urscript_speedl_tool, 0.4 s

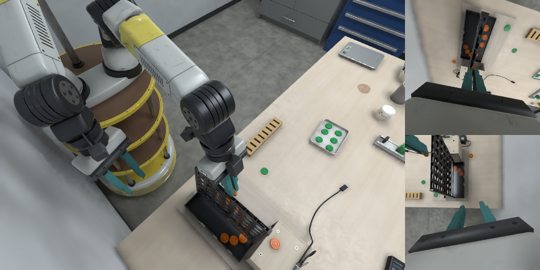R -181 515 199, 32 93 -20, -53 0 -85, 40. L 70 532 186, 24 94 -23, 69 0 72, 5. Camera 840, -1 84 55, 100 1 0

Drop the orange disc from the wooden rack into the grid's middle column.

speedl(in_tool([0.000, 0.000, 0.000, 0.00, 0.00, 0.00]), a=5) # right
rq_move(162) # right
speedl(in_tool([0.000, -0.012, 0.011, 0.00, 0.00, 0.00]), a=5) # left
rq_move(255) # left
